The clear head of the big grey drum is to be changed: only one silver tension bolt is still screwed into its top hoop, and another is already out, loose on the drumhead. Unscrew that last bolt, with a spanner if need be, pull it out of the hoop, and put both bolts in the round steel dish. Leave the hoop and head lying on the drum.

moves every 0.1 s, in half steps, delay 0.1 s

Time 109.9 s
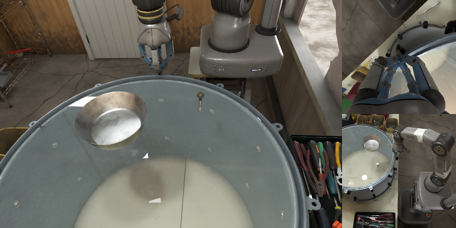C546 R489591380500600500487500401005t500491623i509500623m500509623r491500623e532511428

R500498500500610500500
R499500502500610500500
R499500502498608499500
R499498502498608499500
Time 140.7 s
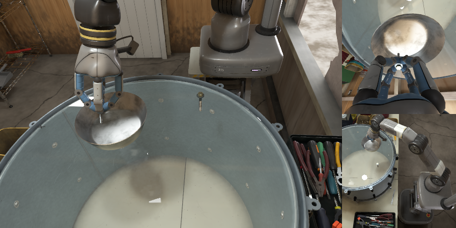C546 R463581334480594472519476405001t500492621i506500620m500507620r492500620e515530404

Rm501495497r508499495
Ri494499496m501495497r508499495
Ri493499496m501494496r508499495
R501502503i493499496m501494496r508499495
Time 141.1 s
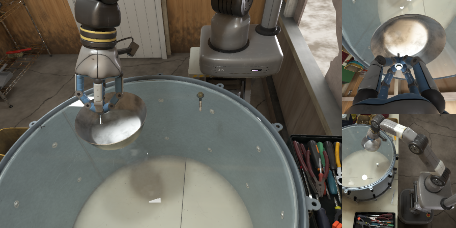C546 R463581333480594472519476405002t500492621i507500620m500507620r492500620e515530404

R501506503i493499496m501494497r509499495
R501508503t500504498i493499496m501494497r509499495
R499508502i492499495m501493496r510499494
R499508502i492499495m501493496r510499494
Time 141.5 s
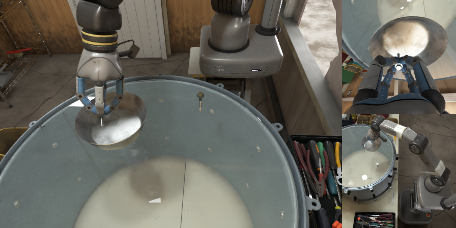C546 R463583333480594472519476405002t500492621i506500620m500507620r492500620e515530404

R501508503i492499495m501493496r509499494
R501508503i493499496m501494497r509499495
R501508503i493499496m501494497r509499495
R499508502i493499496m501494497r509499495
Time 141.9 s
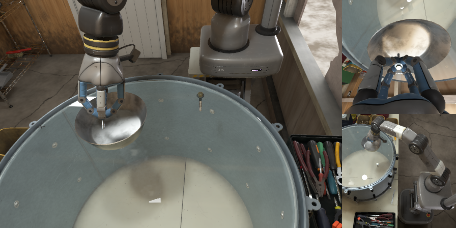C546 R463585333480594472519476405002t500492621i506500620m500507620r492500620e515530404

R499508502i493499496m501494496r509499494
R501508503i493499497m501494497r509499495
R501496503t500505497i491499495m501492496r511499494
Ri491499495m501493496r510499494
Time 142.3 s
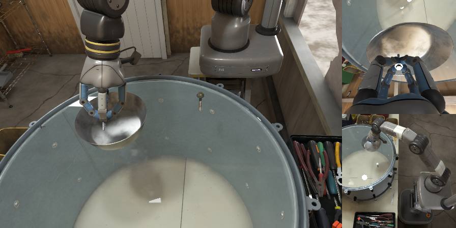C546 R463586334480594472519476405001t500492621i507500620m500507620r492500620e515530404

Ri491499494m502492495r510499494
Ri491499494m502492495r510499494
Ri491499495m502493496r510499494
Ri491499495m502493496r510499494
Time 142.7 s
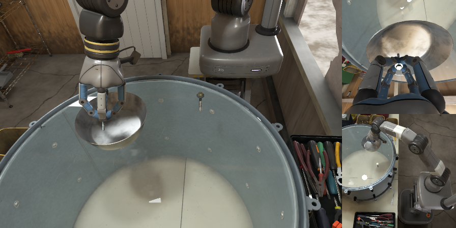C546 R463586333480594472519476405001t500492621i506500620m500507620r492500620e515530404

Rt500503498i495499497m501495497r506499496
Rt500501500i499500500m500499500r501500500
Rt500498500i502500500m500502500r498500500
Rt500496500i504500500m500504500r496500500
Rt500491500i509500500m500509500r491500500
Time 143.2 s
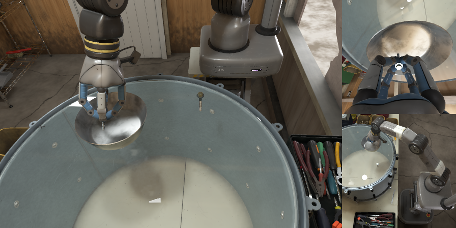C546 R463586333480594472519476405004t500491621i508500621m500508621r491500620e515530404

Rt500489502i512500502m500512502r488500502
Rt500491501i511500502
Rt500494501m500507502r494500502
Rt500497501i504500501
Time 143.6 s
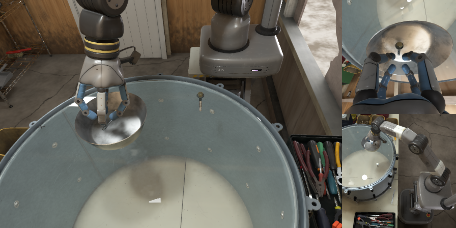C546 R463586333480594472519476405026t500480622i519500622m500519622r480500622e515530404

Rr498500501
Rm500502501
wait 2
R499494502
R501486503
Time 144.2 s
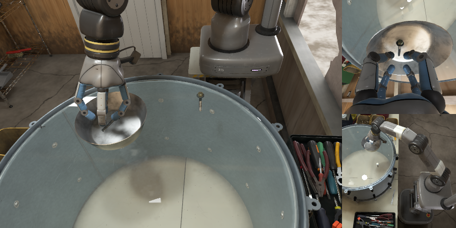C546 R463586333480594472519476405032t500477623i522500623m500523623r478500623e515530404

R501476503
R506466502
R519456506
R542456509
